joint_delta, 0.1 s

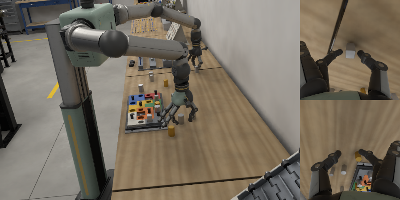R joints 98 46 -114 96 -72 4 -68, 540 -293 118, 0 0 -100, -89 -46 0, 44, tips 0 -32 145, 23 100 132, 0 30 146, -23 102 129. L joints 90 56 -126 52 -61 21 -144, 534 611 46, 0 0 -100, 57 -82 0, 38, tips 0 29 145, 23 -103 129, 0 -27 146, -23 -103 129. Torso joints 826. Base. Camera 694 -1444 772, -23 88 -42, 97 21 -9

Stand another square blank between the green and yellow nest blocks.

R500500500500500500500501t500500500i500503497m500500500r500500500 L500500500500500500500493t500496500i500500500m500504500r500500500 B500500500
